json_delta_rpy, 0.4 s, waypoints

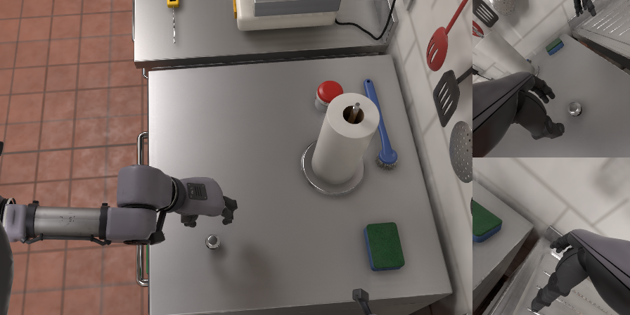R 621 45 984, 0 0 -100, 100 0 0, 96, tips 15 -12 123, 26 105 124, 5 106 125, -16 106 122, -40 102 103. L 278 310 986, 1 0 -100, -99 -11 -1, 52, tips 15 -14 125, 24 -82 126, 5 -81 125, -11 -40 66, -27 -37 59. Camera 315 -23 1983, 3 43 -90, 100 -8 -1

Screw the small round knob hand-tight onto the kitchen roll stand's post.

{"right": {"position": {"x": 0.0, "y": -0.1, "z": 0.0}}, "left": {"position": {"x": 6.5, "y": -32.6, "z": 8.6}, "rotation": {"roll": 0.0, "pitch": 0.4, "yaw": 5.9}, "grip": 0.59, "thumb": {"thumb_x": -0.6, "thumb_y": 3.3, "thumb_z": -0.3}, "index": {"index_x": -0.1, "index_y": -1.4, "index_z": 0.0}, "middle": {"middle_x": 0.0, "middle_y": -1.4, "middle_z": 0.3}, "ring": {"ring_x": 0.1, "ring_y": 0.0, "ring_z": -0.6}, "little": {"little_x": 0.0, "little_y": -0.3, "little_z": -0.1}}}
